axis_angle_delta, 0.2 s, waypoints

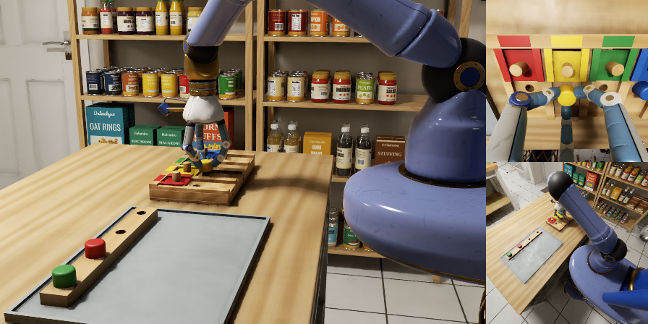R 539 -194 62, -1 -1 -100, -50 -87 2, 25, tips 0 -20 145, 18 10 146, -18 10 146. Base. Camera 227 916 384, 19 -94 -27, -98 -20 0

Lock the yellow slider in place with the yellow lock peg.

position: 0.0 0.0 -0.3; gripper: 1.0; thumb: 0.0 1.3 -0.6; index: -1.8 -0.9 -0.9; middle: 1.7 -1.1 -1.0
base: 0.0 0.0 0.0
